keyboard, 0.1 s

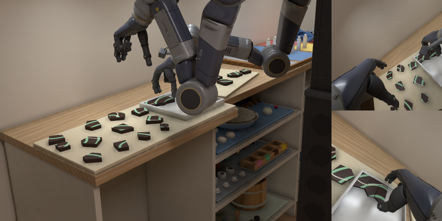R -17 476 1530, 0 100 0, -69 0 73, 67, tips 15 6 125, 24 88 125, 6 88 125, -10 40 66, -21 39 59. L -103 299 1292, 0 100 0, 74 0 -67, 96, tips 15 12 123, 23 -106 124, 6 -106 125, -10 -40 66, -21 -39 60. Base. Camera 532, -1 34 94, 100 4 0

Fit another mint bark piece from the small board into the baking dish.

R> d8 r6 w8 x1
